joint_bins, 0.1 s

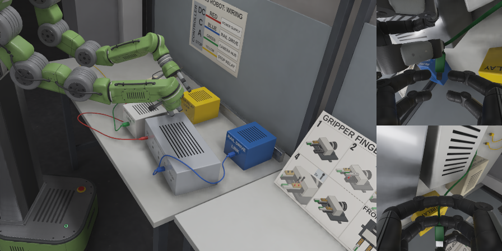R joints 0 27 39 31 91 -122 -80, 620 -13 946, -6 74 -67, -61 50 61, 0, tips 18 -6 129, 18 4 129, -18 7 131, -18 -8 131. L joints -9 4 47 63 47 -82 -48, 689 6 985, 61 -48 -63, 6 82 -57, 24, tips 18 20 131, 18 -20 131, -18 -19 130, -18 20 130. Torso joints 709. Base. Camera 710 -1270 1726, 0 82 -57, 100 5 7

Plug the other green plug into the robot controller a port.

128 128 128 128 128 128 128 0 128 128 128 128 128 128 128 128 128 128 128 128 129 123 133 132 130 123 131 48 128 128 128 128 128 128 128 128 128 128 128 128 128 128 128 128
